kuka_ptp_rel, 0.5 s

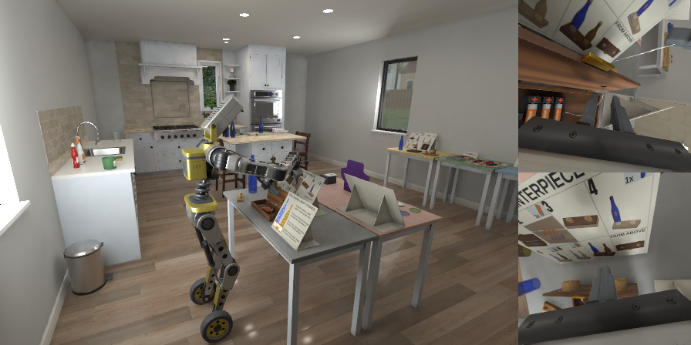R joints 75 28 -73 78 73 -74 -136, 588 -98 237, 30 26 -92, 8 -97 -24, 0. L joints 46 29 -70 103 41 -45 -104, 471 -40 154, 44 -64 -63, -9 -73 67, 24. Torso joints 447. Base. Camera -366 -1578 777, 40 88 -26, 91 -42 0

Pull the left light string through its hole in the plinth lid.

R: PTP_REL {A1 0.01, A2 0.01, A3 -0.01, A4 0.07, A5 -0.02, A6 -0.02, A7 0.06}
R: GRIP(30.0)
L: PTP_REL {A1 -0.09, A2 1.75, A3 -1.01, A4 3.31, A5 -2.90, A6 -5.09, A7 1.66}
